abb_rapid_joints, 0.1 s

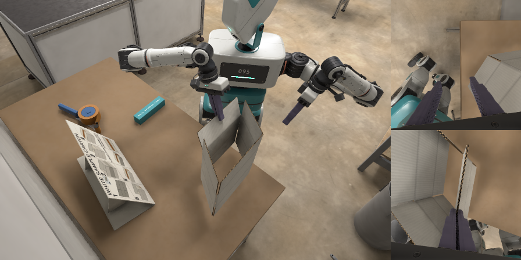R joints 116 46 -77 119 -67 86 114, 374 -89 1113, 21 32 -92, -52 -76 -39, 2. L joints 84 61 -43 129 118 -106 -47, 306 201 1073, 6 -28 -96, 84 -51 20, 60. Torso joints 326. Base. Camera 1048 -136 1853, -63 -4 -78, -10 99 3
T_ROB_R: MoveAbsJ [116.1,45.7,-77.5,119.4,-66.8,85.9,113.7], vmax, fine, tool0;
T_ROB_R: g_MoveTo 2.4;
T_ROB_L: MoveAbsJ [84.4,61.3,-43.1,129.5,118.4,-106.5,-46.8], vmax, fine, tool0;
T_ROB_L: g_MoveTo 60.4;
Set_torso [325.9];
Set_base [0.0,0.0,0.0];

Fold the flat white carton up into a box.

T_ROB_R: MoveAbsJ [116.1,45.9,-77.4,119.6,-66.9,85.7,113.7], vmax, fine, tool0;
T_ROB_R: g_MoveTo 0.0;
T_ROB_L: MoveAbsJ [84.4,61.2,-43.1,129.5,118.4,-106.6,-46.7], vmax, fine, tool0;
Set_base [0.0,0.0,1.5];
